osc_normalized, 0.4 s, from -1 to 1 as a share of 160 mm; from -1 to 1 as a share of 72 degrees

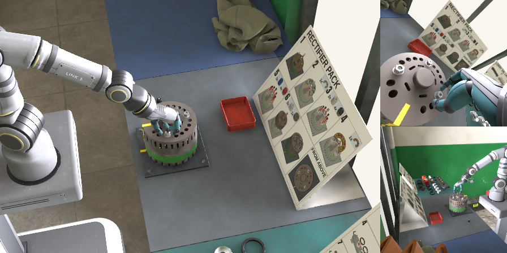R 433 -49 131, 0 0 -100, 98 -22 0, 15, tips 13 20 104, 13 59 105, 5 36 62. Base. Camera 315 -1001 1279, 12 64 -76, 98 -21 -2

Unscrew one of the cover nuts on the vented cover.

[0.001, -0.002, 0.102, 0.000, 0.000, 0.000, 0.61, 0.000, 0.000, 0.000, 0.000, 0.000, 0.000, 0.000, 0.000, 0.000, 0.000, 0.000, 0.000]
